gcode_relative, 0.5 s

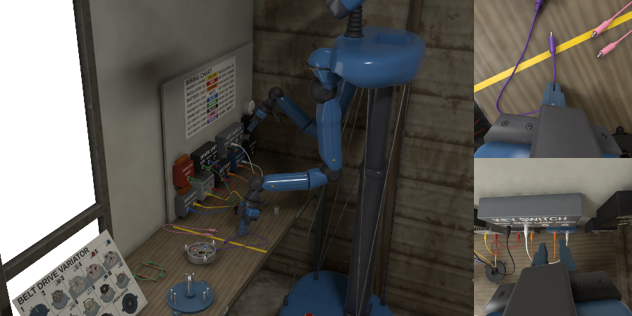R 541 -139 271, 54 9 -84, 17 -99 0, 26. L 331 410 18, 17 25 -95, 82 -57 0, 2. Base. Camera -502 2209 1256, 39 -82 -41, -90 -43 1

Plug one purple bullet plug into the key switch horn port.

T2 G91 G1 X1.5 Y-4.1 Z-0.1 A0.0 B0.0 C0.0 S0.4
